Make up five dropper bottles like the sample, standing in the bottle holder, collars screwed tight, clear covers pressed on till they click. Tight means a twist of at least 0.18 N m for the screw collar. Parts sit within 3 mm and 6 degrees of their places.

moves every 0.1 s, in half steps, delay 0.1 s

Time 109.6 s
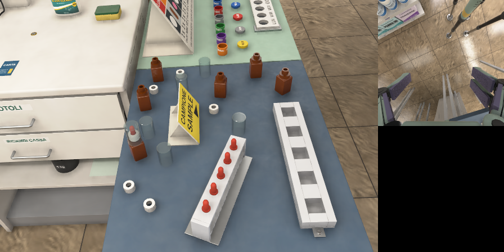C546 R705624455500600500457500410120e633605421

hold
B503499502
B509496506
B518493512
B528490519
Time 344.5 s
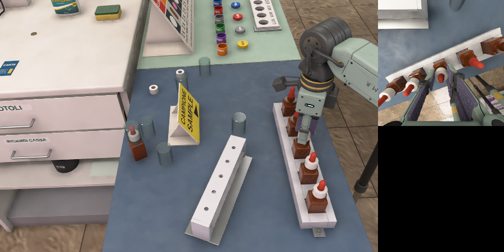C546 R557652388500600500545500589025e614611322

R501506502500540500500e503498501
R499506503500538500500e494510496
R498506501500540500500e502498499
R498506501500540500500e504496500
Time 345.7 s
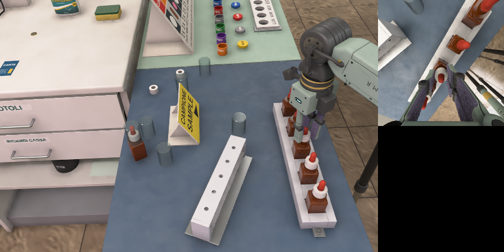C546 R557652388500600500587500549025e614611322

R498506501500540500500e505494502
R498506501500538500500e499504498
R498506501500540500500e496508497
R498506501500540500500e505494502
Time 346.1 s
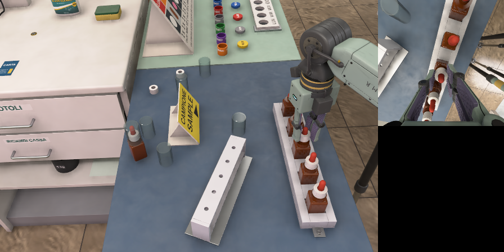C546 R557652388500600500597500522025e614611322

R500504500500540500500e504498498
R500506500501540502500e496512495
R501506502501540502500e503500501
R499506503500540500500e504496503
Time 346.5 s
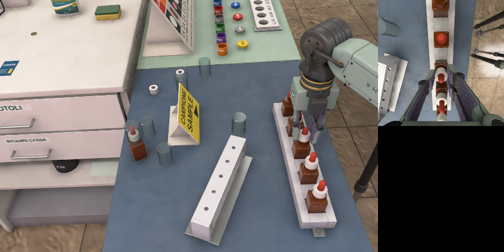C546 R557652388500600500600500493025e614611321

R499506503500540500500e495508498
R500506500500540500500e499506498
R500506500500540500500e507494501
R500506500500540500500e499506498
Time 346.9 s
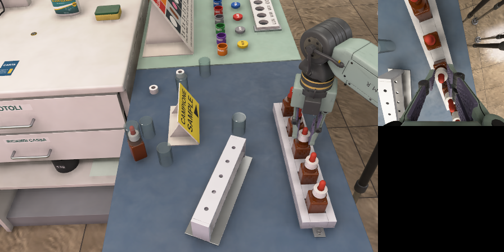C546 R557652388500600500593500464025e614611321

R500506500500540500500e496510497
R500506500500540500500e507496501
R500506500500540500500e504498500
R500506500500540500500e496512495
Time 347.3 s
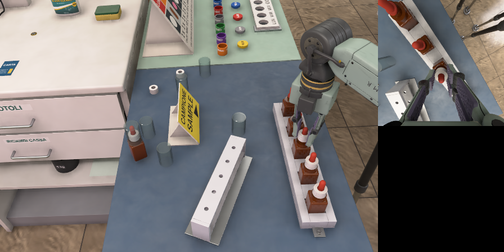C546 R557652388500600500581500442025e615611322

R500506500500540500500e503500501
R500504500500540500500e505494502
R500504500500540500500e496508497
R500506500500540500500e499504498
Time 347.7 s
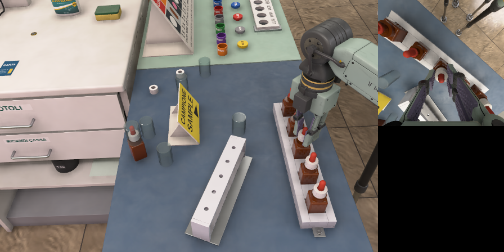C546 R557652388500600500558500418025e615611322

R500504500500540500500e505494502
R500504500500542500500e499504498
R500504500500540500500e496508497
R500506500500540500500e505496502
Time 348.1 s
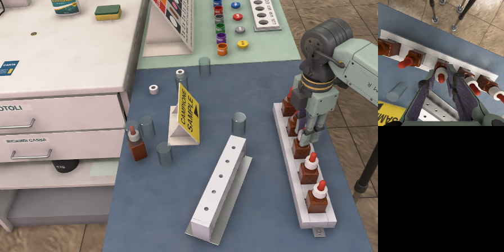C546 R557652388500600500531500405025e615611321

R499506498500540500500e504498500
R499506498500540500500e496512495
R499506498500540500500e502500499
R499506498500540500500e505496502
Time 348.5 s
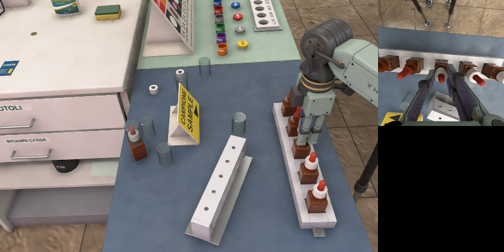C546 R557652388500600501502501400025e614612321

R499506498498538501500e496510497
R499506498498538501500e486524494
R499506498500540500500e483526493
R500506500500540500500
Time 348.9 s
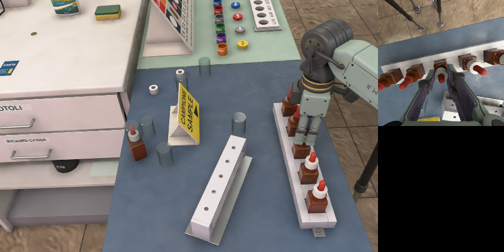C546 R557652388500600501474500403025e614613321

R500506500500540500500
R500506500500540500500
R500506500500540500500
R499506498500538500500
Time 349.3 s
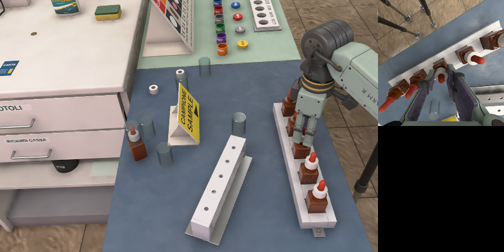C546 R557652388500600501447501415025e610619320

R499506498500524500500
hold
R500506500497502499500
hold
